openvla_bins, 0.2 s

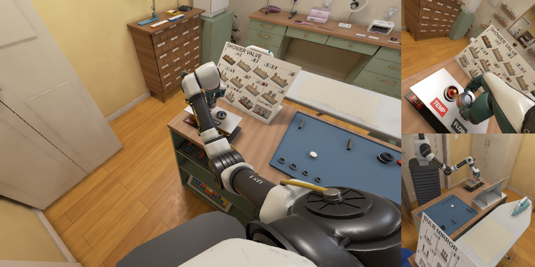R 51 -146 755, 0 64 77, 37 -72 59, 34, tips 15 22 124, 24 71 125, 5 71 125, -10 42 56, -22 41 51. Base. Head -25 50. Camera 643, 0 -63 -77

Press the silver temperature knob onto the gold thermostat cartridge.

123 119 138 129 121 120 51 128 128 128 128 128 128 128 128 128 128 128 128 128 128 128 128 128 128 128 128
